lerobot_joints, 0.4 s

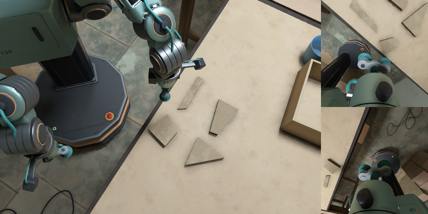R joints 132 -12 64 71 71 -50 -8, 510 76 980, 0 0 -100, 0 -100 0, 40. L joints 167 0 -31 126 -9 -43 49, 386 400 961, 0 0 -100, 96 -29 0, 40. Torso joints 531. Camera 698 298 1683, -34 10 -94, 24 97 1
{"right_j1.pos": 132.1, "right_j2.pos": -12.1, "right_j3.pos": 64.3, "right_j4.pos": 70.9, "right_j5.pos": 71.0, "right_j6.pos": -50.1, "right_j7.pos": -8.1, "right_grip.pos": 100, "left_j1.pos": 166.9, "left_j2.pos": -0.4, "left_j3.pos": -31.0, "left_j4.pos": 125.6, "left_j5.pos": -9.3, "left_j6.pos": -42.9, "left_j7.pos": 49.0, "left_grip.pos": 100, "t1.pos": 530.6}

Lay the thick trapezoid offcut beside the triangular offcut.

{"done": true}
